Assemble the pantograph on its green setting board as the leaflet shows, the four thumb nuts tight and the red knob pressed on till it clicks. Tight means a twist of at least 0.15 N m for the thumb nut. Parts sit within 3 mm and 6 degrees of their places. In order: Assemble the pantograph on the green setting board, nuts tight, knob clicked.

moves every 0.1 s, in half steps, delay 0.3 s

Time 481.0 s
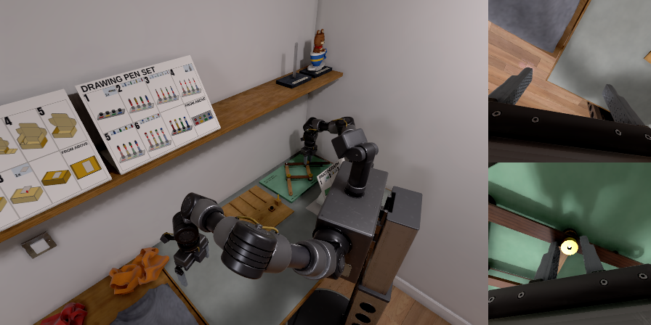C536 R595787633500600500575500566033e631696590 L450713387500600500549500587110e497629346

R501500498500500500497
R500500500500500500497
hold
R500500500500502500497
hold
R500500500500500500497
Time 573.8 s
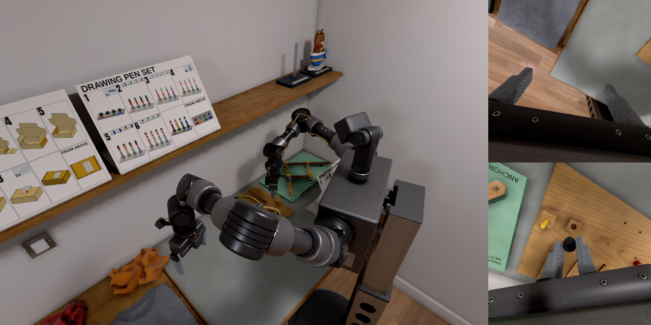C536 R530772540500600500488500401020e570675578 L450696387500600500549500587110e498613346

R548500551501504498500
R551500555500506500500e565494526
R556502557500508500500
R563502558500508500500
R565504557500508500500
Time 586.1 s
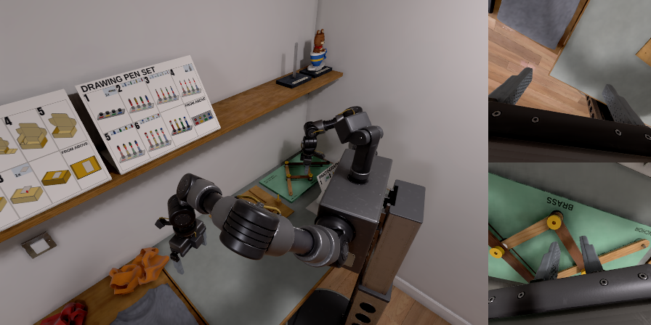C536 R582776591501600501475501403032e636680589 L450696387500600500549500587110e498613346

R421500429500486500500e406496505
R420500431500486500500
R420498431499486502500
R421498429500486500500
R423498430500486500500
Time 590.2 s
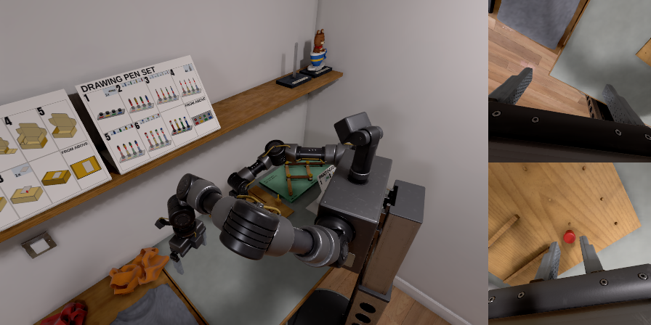C536 R483788501501600500530500405032e530692528 L450696387500600500549500587110e498613346

R500512500
R500510500
R500510500
R500512500e500500496
R500512500
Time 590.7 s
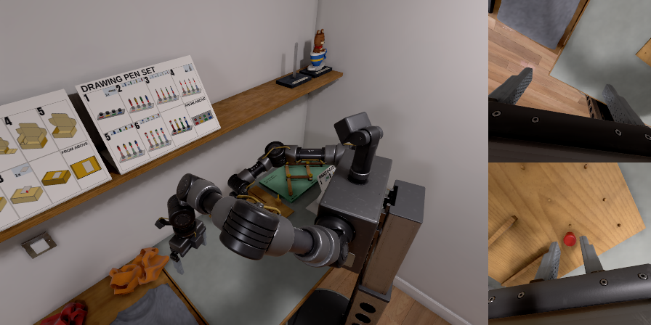C536 R483791501501600501530500405032e530694528 L450696387500600500549500587110e498613346

R499510502
R500510500
R500512500
R500512500
R500510500
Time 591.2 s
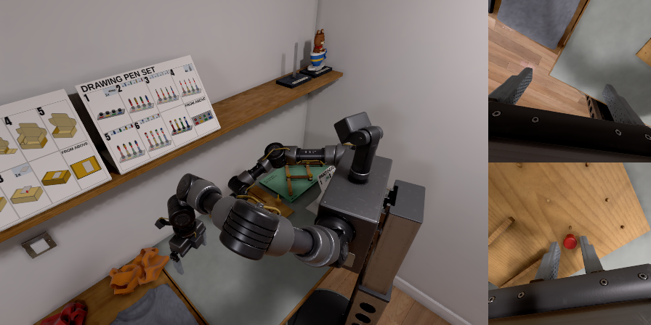C536 R483794502501600501530500405032e530695526 L450696387500600500549500587110e498613346

R500508500
hold
hold
hold
R500500500499500502468
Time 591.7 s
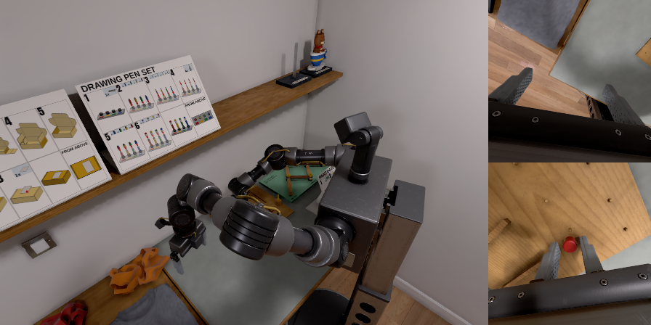C536 R483796502501600501530500405032e530697526 L450696387500600500549500587110e498613346

hold
R502500501500500500500
hold
hold
hold
R500498500
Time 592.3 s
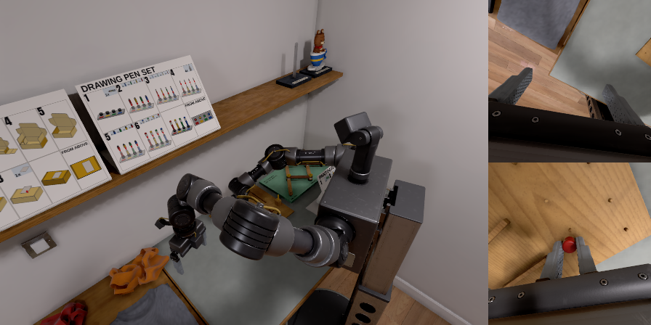C536 R483796502500600500530500405020e530697526 L450696387500600500549500587110e498613346

R500496500
R500494500
R500492500
R500488500
R500486500
R500486500
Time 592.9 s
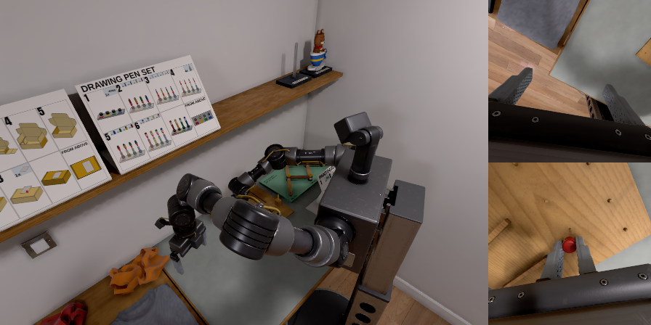C536 R483795502500600500530500405020e530696526 L450696387500600500549500587110e498613346

R502482501
R504476504
R506470505
R512466508
R516460513
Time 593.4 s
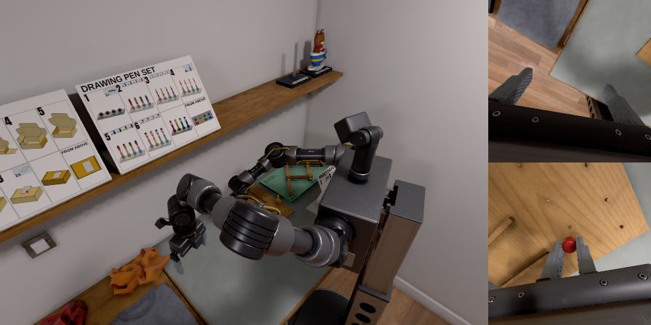C536 R483792502500600500530500405020e530693528 L450696387500600500549500587110e498613346

R521458520
R529462528
R535466533
R543472539498500499500
R547474546e534472562
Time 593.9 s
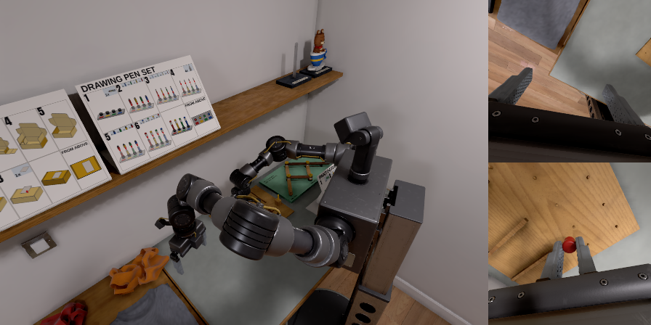C536 R487783505500600501530501405020e533687536 L450696387500600500549500587110e498613346

R551478550
R555480552
R560484554
R562490555
R565494557
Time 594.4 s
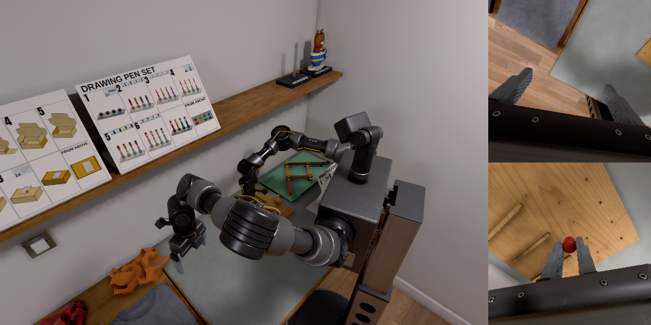C536 R498776515500600500530500405020e542681552 L450696387500600500549500587110e498613346

R566498560
R568498561e562490560
R567498558
R569498559
R569500559
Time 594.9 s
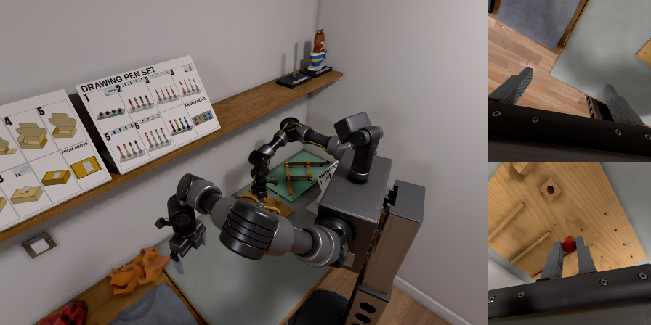C536 R513774529500600500530500405020e556680567 L450696387500600500549500587110e498613346

R571502560
R571502560
R567502558e576494540
R566502555
R563502549
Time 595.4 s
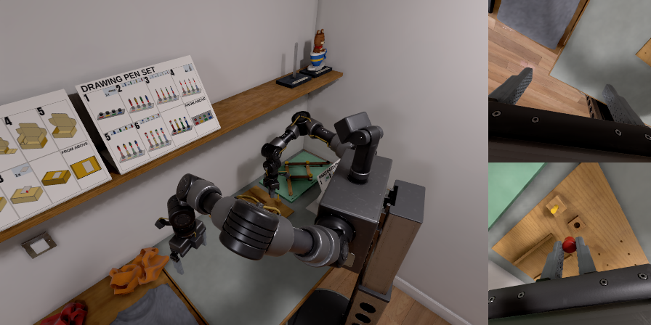C536 R530774543500600500530500405020e574679580 L450696387500600500549500587110e498613346

R559504543
R555506537
R551508532
R547510528
R541512525
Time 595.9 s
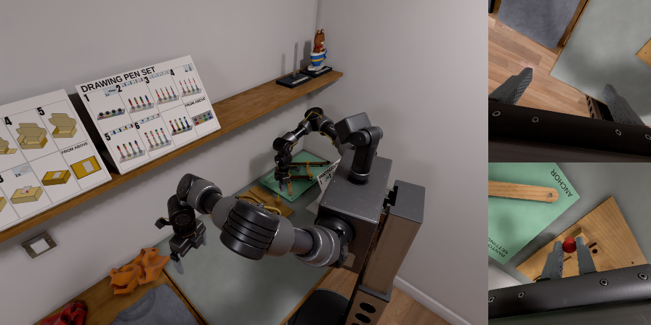C536 R545775556500600500530500405020e591679587 L450696387500600500549500587110e498613346

R534514521
R527514518e529502505
R519514512
R512512508
R507510504
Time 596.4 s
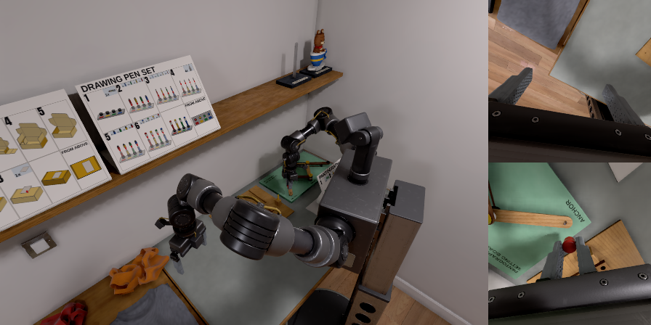C536 R555778562500600500530500405020e602681589 L450696387500600500549500587110e498613346

R504506502
hold
hold
hold
R500500500
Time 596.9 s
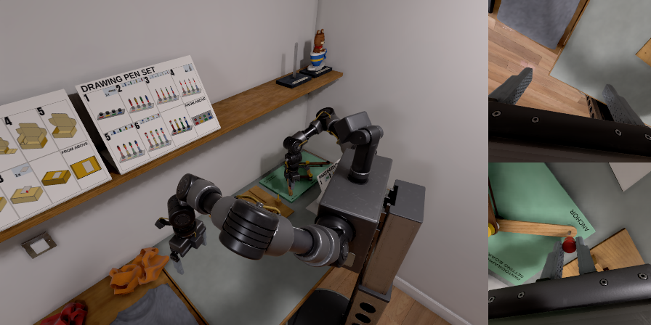C536 R558780563500600500530500405020e604681590 L450696387500600500549500587110e498612346

R500502500
R500506500
R500510500
R500512500
R502512501
R502512501
R500510500
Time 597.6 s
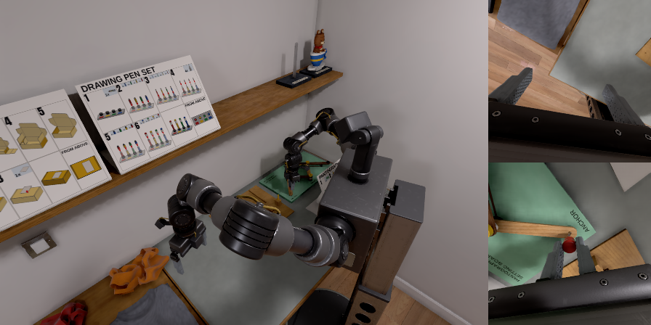C536 R558782563500600500530500405020e603682589 L450696387500600500549500587110e498612346

R500510500
R500512500
R500512500
R500512500
R500508500
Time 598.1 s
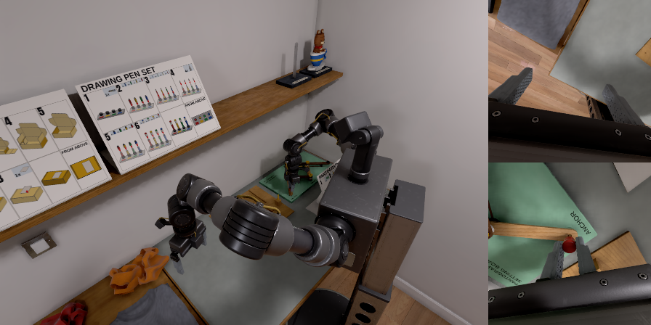C536 R558784564500600500530500405020e603684589 L450696387500600500549500587110e498612346

R502506501
hold
R500504500
hold
R499504497
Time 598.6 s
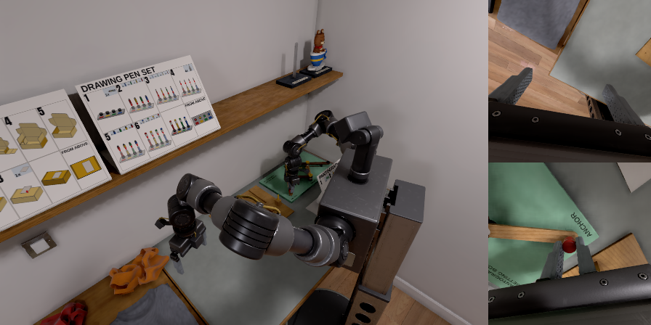C536 R558787564500600500530500405020e603685589 L450696387500600500549500587110e498612346

R501504498
hold
R500502500
R500502500
R500504500
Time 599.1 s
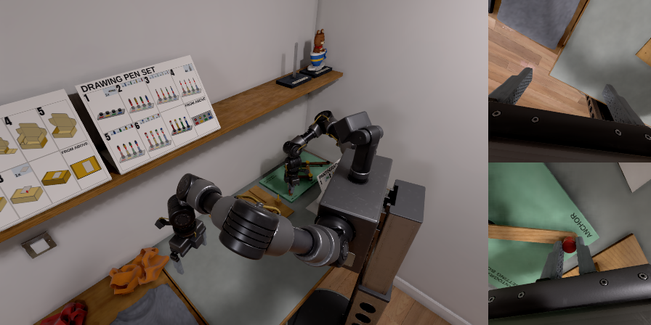C536 R558788563500600500530500405020e603686589 L450696387500600500549500587110e498612346

R502504501
R500504500
R500504500
hold
R500502500
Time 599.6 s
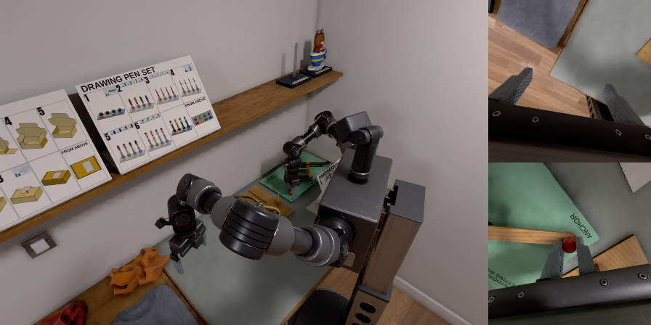C536 R558788563500600500530500405020e603686589 L450696387500600500549500587110e498612346

R500502500
R500504500
R500504500
hold
R500498500
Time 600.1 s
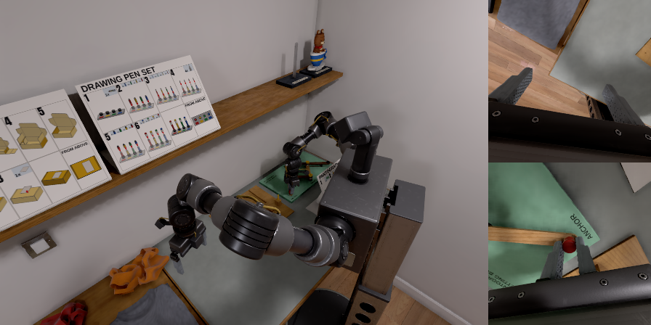C536 R558789563500600500530500405020e602687589 L450696387500600500549500587110e498612346

hold
hold
hold
hold
hold
R500500500
hold
R500502500
hold
hold
R500504500
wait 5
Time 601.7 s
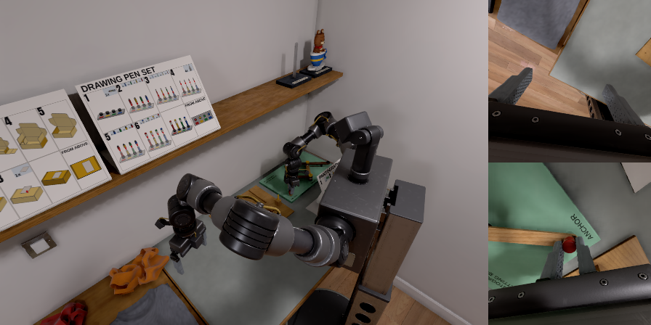C536 R558789563500600500530500405020e602687589 L450696387500600500549500587110e498612346

hold
R500502500
hold
hold
R500500500
hold
hold
R500498500
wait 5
R500498500502500501515
R500498500502500501512
hold
R500498500500500500500
hold
hold
hold
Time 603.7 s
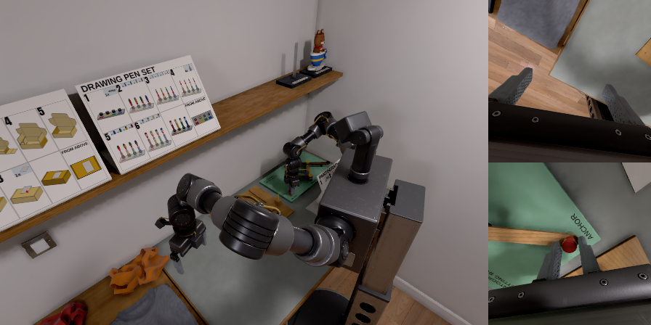C536 R558789563500600500530500405032e602687589 L450696387500600500549500587110e498612346

hold
R502498501
R502494501
R500488500
R500484500
R498478499
R499476497500500500503
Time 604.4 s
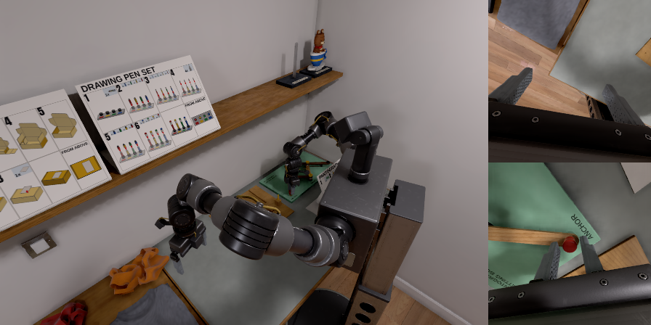C536 R558788564500600500530500405032e603686589 L450696387500600500549500587110e498612346

R496474496
R492474494500502500500
R484472487500506500494
R479472483500508500493
R477472479500508500500
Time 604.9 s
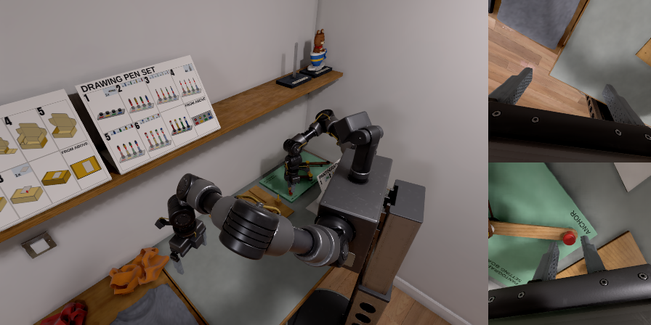C536 R557782563500600500529500404035e603683589 L450696387500600500549500587110e498612346

R473474478500510500500
R470482476500514500500
R468488475500518500500
R466494474500518500500
R464496473500520500496
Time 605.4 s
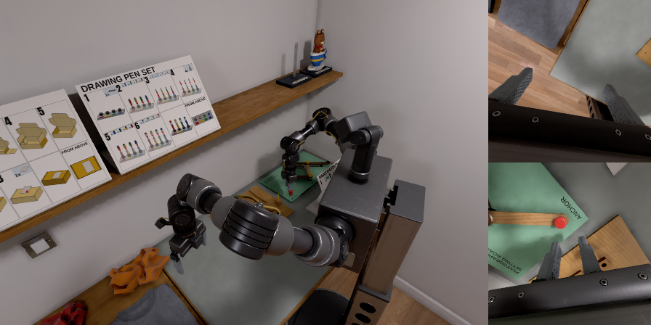C536 R551776558500600500521500402028e597681588 L450696387500600500549500587110e498612346

R464500473498520499500e453496486
R465500471498520499500
R468502475500516500500
R473502478500512500500
R479504483
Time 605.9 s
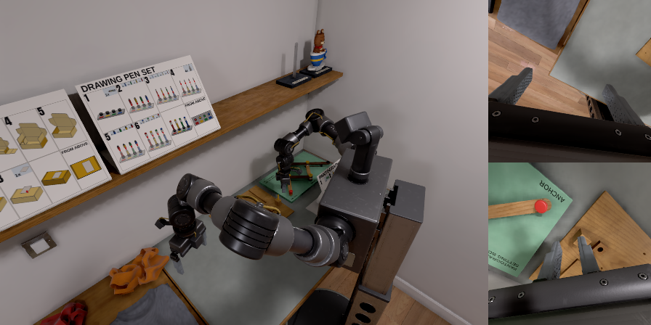C536 R543776552500600500505500400024e586680585 L450696387500600500549500587110e498613346

R482504487
R488504492
R494502495
hold
hold
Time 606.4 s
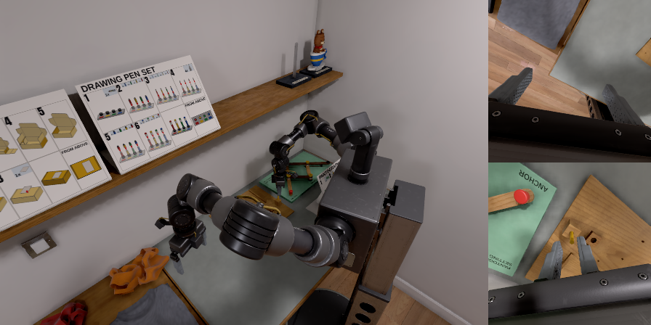C536 R537776548500600500499500400024e580681582 L450696387500600500549500587110e498613346

R500500500
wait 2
R500502500
hold
R500506500
R501508498
R501512498
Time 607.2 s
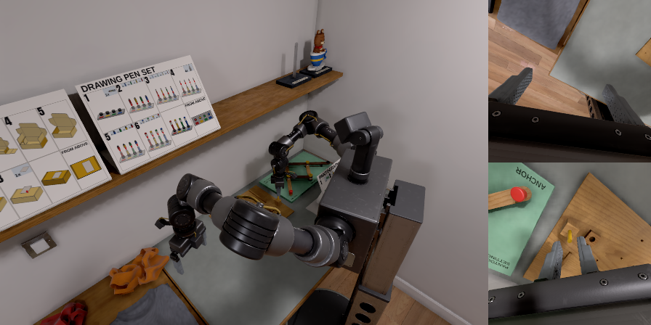C536 R537777547500600500499500400024e579682582 L450696387500600500549500587110e498613346

R500512500
R499512502
R500510500
R500510500
R500512500
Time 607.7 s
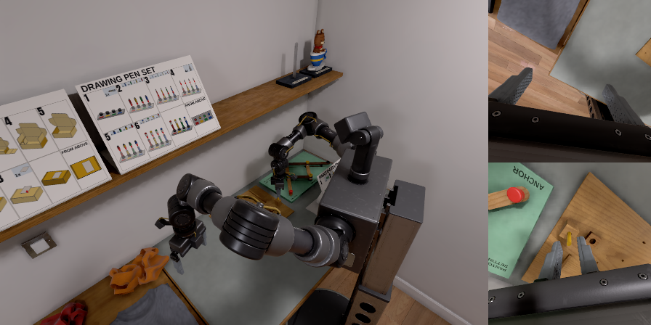C536 R537779547500600500499500400024e579683582 L450696387500600500549500587110e498613346

R500512500
R499512497
R498510499
R500510500
R500510500
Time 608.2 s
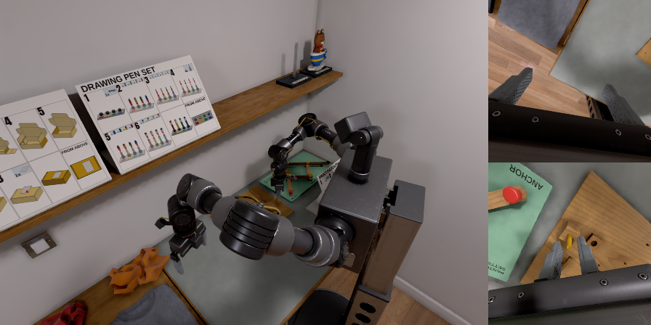C536 R537782547500600500499500400024e578685582 L450696387500600500549500587110e498613346

R500510500
R500510500
R502508501
hold
R500502500
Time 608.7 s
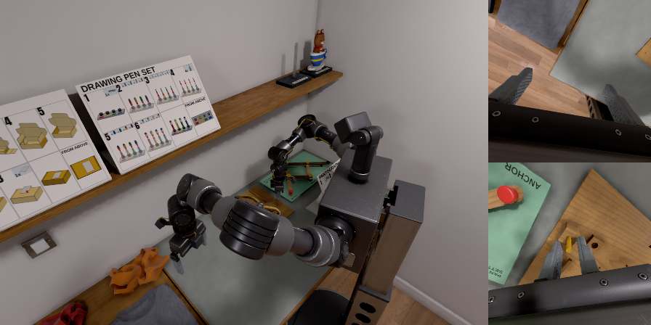C536 R537785547500600500499500400024e578687581 L450696387500600500549500587110e498613346

hold
hold
hold
R500498500502500501476
hold
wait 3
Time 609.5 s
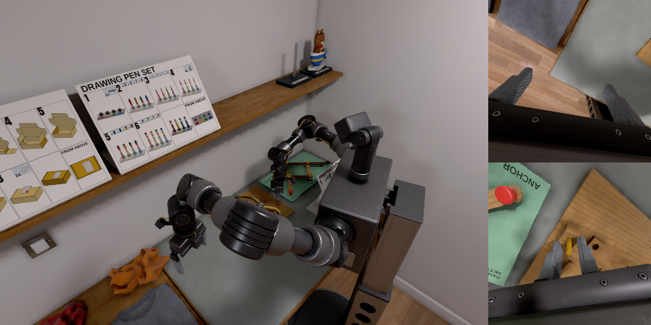C536 R537785547500600500499500400024e578687581 L450696387500600500549500587110e498613346

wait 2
R500498500
R500494500
R500488500
R500484500
R500482500
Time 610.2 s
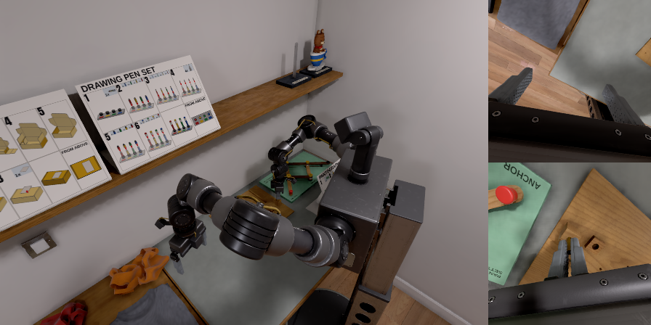C536 R537785547500600500499500400006e578687581 L450696387500600500549500587110e498613346

R500480500
R500478500
R500478500
R502480501
R502480501e502482501
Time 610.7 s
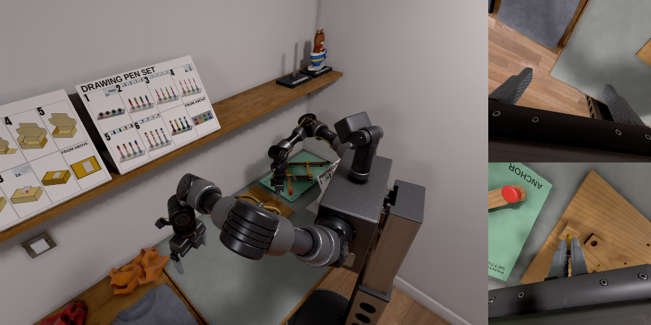C536 R537781547500600500500500400006e579684582 L450696387500600500549500587110e498613346

R502478501
R504476502
R507476504
R513470511
R520470519498502499500
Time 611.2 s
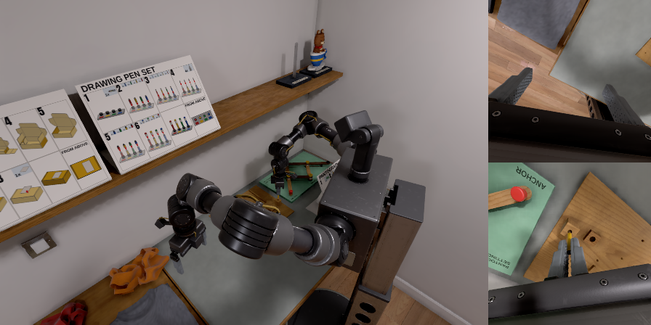C536 R537776547500600500500500400006e579681582 L450695387500600500549500587110e497612346

R530474529
R539482538500504500500
R547488548500504500500
R551494555500506500500
R555498556500508500500
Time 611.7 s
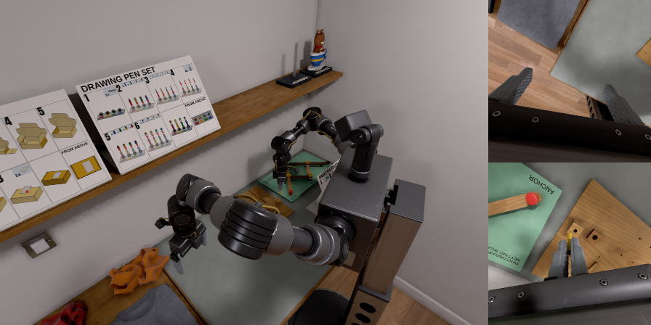C536 R542769552500600500498500400006e588677586 L450696387500600500549500587110e497612346

R558498558501508498500e575494515
R560498559501510498500
R564498561500512500500
R565500562500512500500
R567502563500512500500
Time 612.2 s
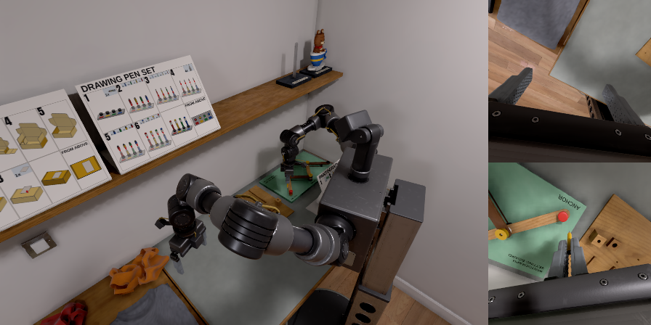C536 R555768565500600500493500400006e606676590 L450696387500600500549500587110e497612346

R569502563501512498500
R567500563502514501500
R567500563502514501500
R567500563502514501500
R567502563501512498500
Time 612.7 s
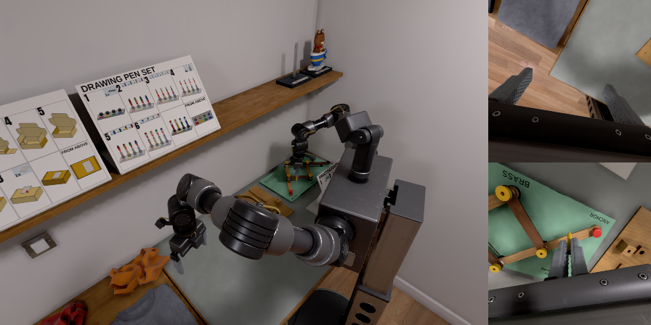C536 R571768580500600500482500402006e628677590 L450696387500600500549500587110e497612346

R567500563501512498500
R567500563500512500500
R567500563500514500500
R567500563500514500500
R569500563501512498500
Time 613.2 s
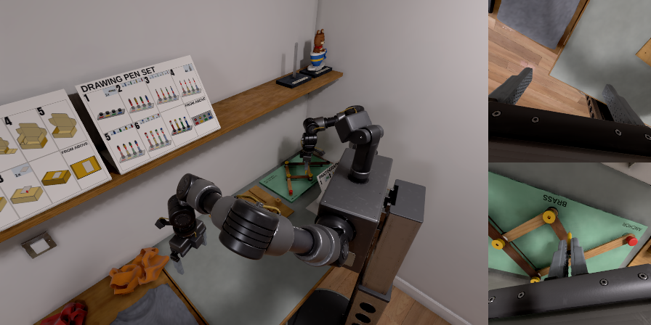C536 R587768595500600500472500404006e644679587 L450696387500600500549500587110e497612346

R570502562503512499500
R569502563503512499500
R567500563500514500500
R567498563500514500500
R563500558500512500500
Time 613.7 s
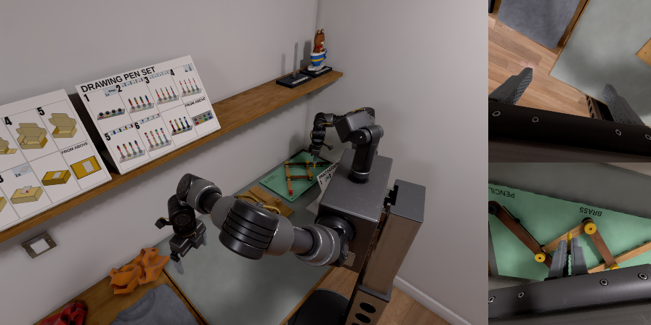C536 R604768610500600500462500408006e655680584 L450696387500600500549500587110e497612346

R559502552503510499500
R550502543
R542502537501504498500
R534500530500502500500
R530502526
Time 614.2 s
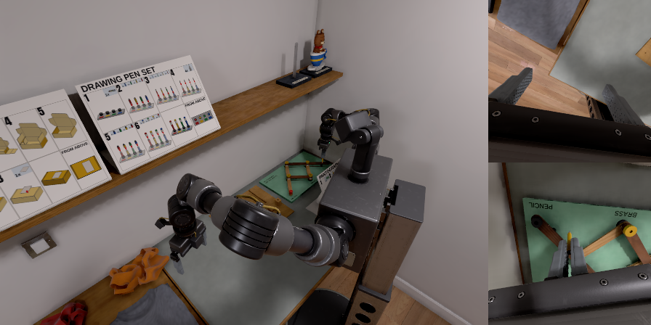C536 R619769624500600500453500412006e658680582 L450696387500600500549500587110e497612346

R527502522
R526502520
R520500514
R515500510
R508500506
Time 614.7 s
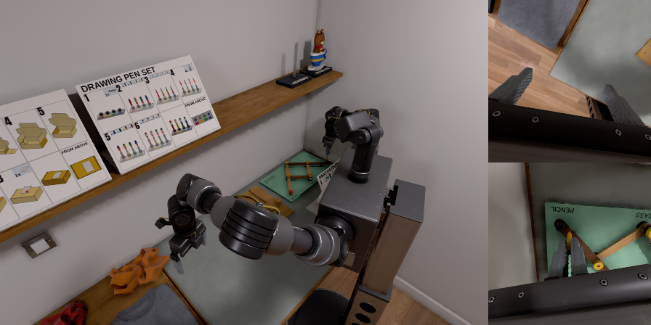C536 R627769631500600500452500412006e657680583 L450696387500600500549500587110e497612346

hold
hold
hold
R500502500
hold
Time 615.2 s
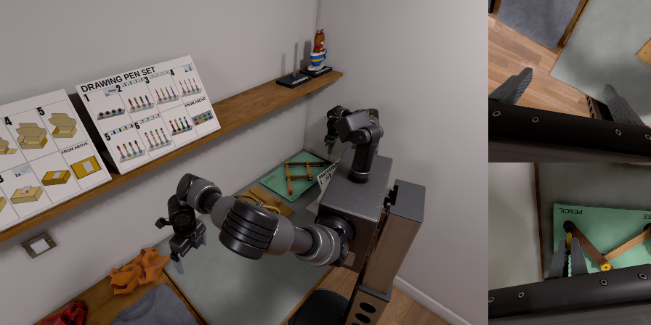C536 R630769633500600500452500412006e657681583 L450696387500600500549500587110e497612346

R500506500
R500508500
R500510500
R500510500
R500510500
R500510500
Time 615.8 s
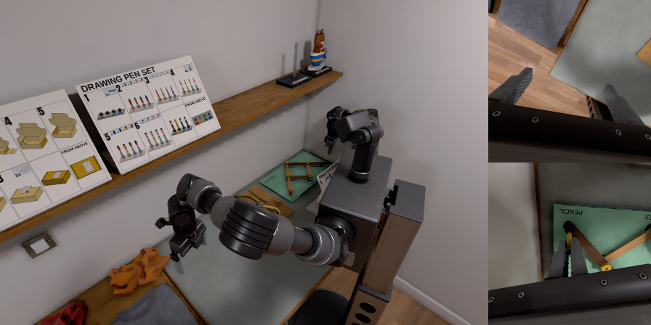C536 R630771633500600500452500412006e656681583 L450696387500600500549500587110e497612346

R498510499
R500510500
R500508500
R500506500
R500506500
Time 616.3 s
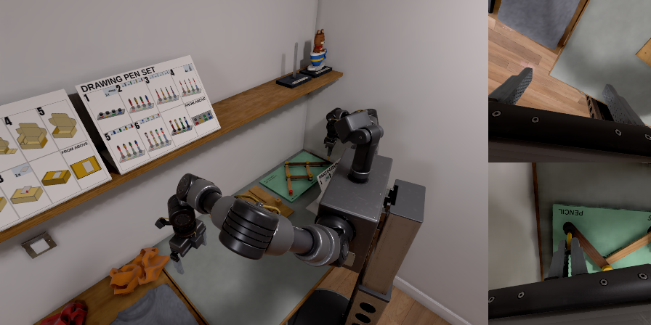C536 R630773633500600500452500412006e655681583 L450696387500600500549500587110e497612346

R500506500
R500508500
R500508500
R500508500
R500506500
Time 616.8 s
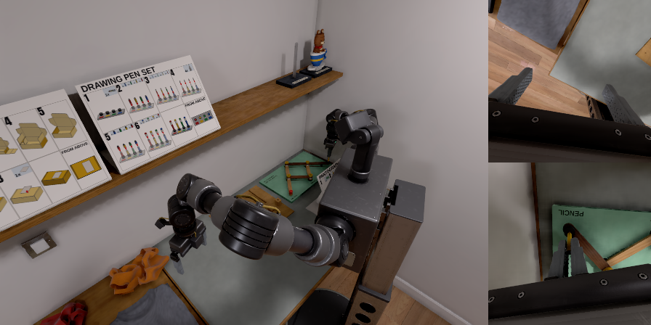C536 R630775633500600500452500412006e655682583 L450696387500600500549500587110e497612346

R500506500
R501506498
R501508498
R501508498
R500506500
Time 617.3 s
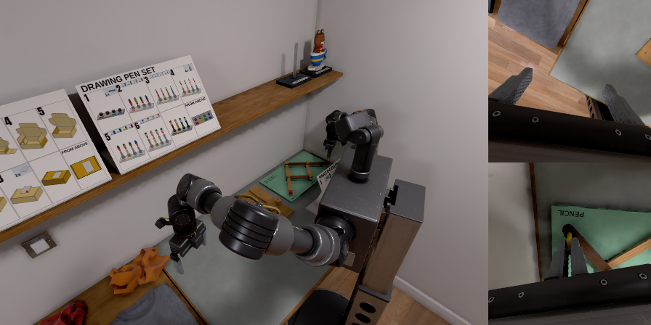C536 R630777633500600500452500412006e654682584 L450696387500600500549500587110e497612346

R500506500
R500506500
R500508500
R500508500
R500508500
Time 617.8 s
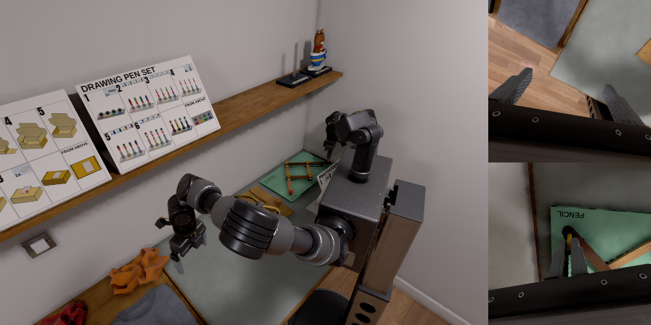C536 R630779633500600500452500412006e654682584 L450696387500600500549500587110e497612346

R498506499
R498506499
R500506500
hold
R500502500
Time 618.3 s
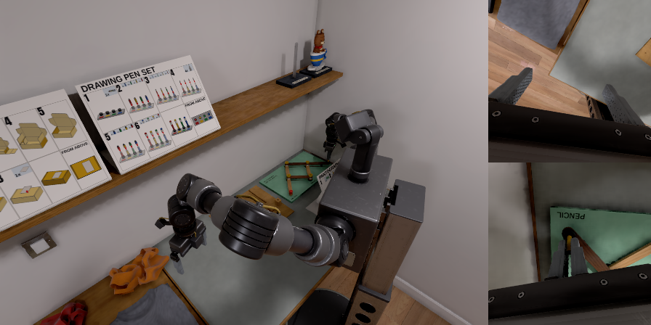C536 R629781633500600500452500412006e653683584 L450696387500600500549500587110e497612346

R500502500
R500504500
hold
R500502500
R500502500
